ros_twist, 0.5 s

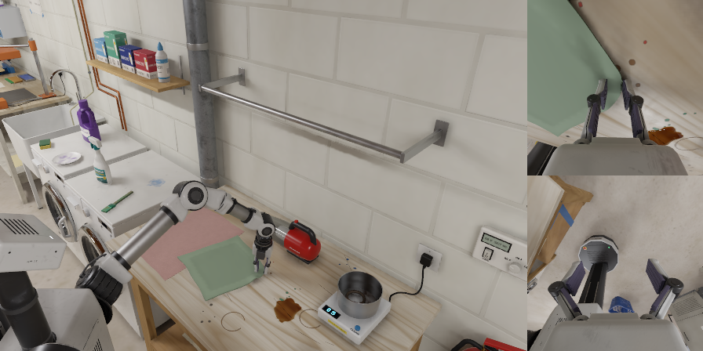R 562 -249 292, 0 0 -100, 0 -100 0, 96. L 529 597 17, -6 2 -100, 97 -22 -7, 25. Camera 551 -549 1100, -1 87 -50, 100 0 -1

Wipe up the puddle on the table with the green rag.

right_twist: {linear: {x: 0.000, y: 0.001, z: 0.000}, angular: {x: 0.00, y: 0.00, z: 0.00}}
right_gripper: {position: 0.096}
left_twist: {linear: {x: 0.002, y: 0.002, z: 0.003}, angular: {x: 0.00, y: 0.00, z: 0.00}}
left_gripper: {position: 0.009}
